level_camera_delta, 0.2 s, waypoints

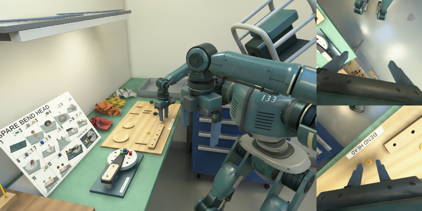R 9 621 1141, 0 100 -1, -64 -1 -77, 36. L 101 335 528, 0 100 0, 53 0 -85, 110. Base. Camera 662, -2 43 90, 100 4 0

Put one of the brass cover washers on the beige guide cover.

R500503500
